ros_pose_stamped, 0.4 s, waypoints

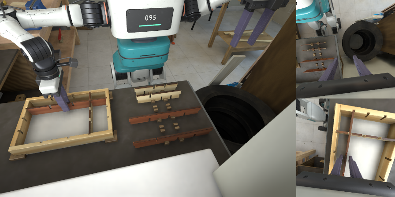R 342 -399 46, 0 0 -100, 100 -3 0, 25. L 403 271 298, 1 0 -100, -1 100 0, 63. Base. Camera 823 -205 576, -63 21 -75, 26 96 5
right_pose: {position: {x: 0.3420, y: -0.3992, z: 0.0460}, orientation: {x: 0.717, y: 0.697, z: 0.000, w: 0.000}}
right_gripper: {position: 0.0253}
left_pose: {position: {x: 0.4034, y: 0.2712, z: 0.2985}, orientation: {x: -0.003, y: 1.000, z: -0.002, w: 0.003}}
left_gripper: {position: 0.0629}
base: {forward: 0.0000, left: 0.0000, turn_left: 0.000}

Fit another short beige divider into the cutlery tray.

right_pose: {position: {x: 0.3417, y: -0.3885, z: 0.0908}, orientation: {x: 0.717, y: 0.697, z: 0.000, w: 0.000}}
left_pose: {position: {x: 0.4032, y: 0.2712, z: 0.2984}, orientation: {x: -0.003, y: 1.000, z: -0.002, w: 0.003}}
base: {forward: -0.0001, left: 0.0000, turn_left: 0.000}
